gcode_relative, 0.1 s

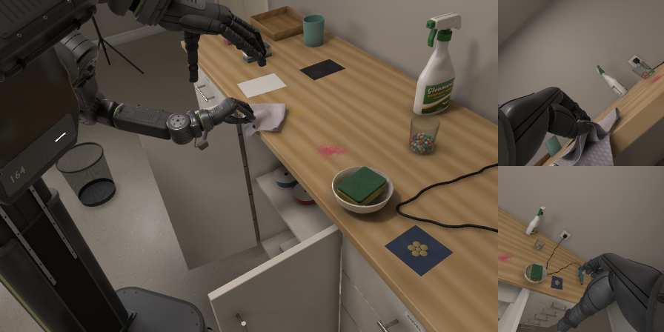R 521 63 1303, 16 8 -98, 89 43 17, 81, tips 13 -10 103, 18 89 104, 3 90 105, -11 90 102, -24 88 86. L 356 475 921, 64 52 -56, -44 -35 -83, 0, tips 13 -31 106, 19 -42 105, 3 -40 106, -11 -38 102, -23 -40 92. Camera 773 -417 1562, -35 69 -64, 93 35 -13

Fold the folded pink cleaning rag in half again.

T2 G91 G1 X-1.6 Y-0.4 Z-5.5 A0.3 B-0.3 C0.0 S0.4
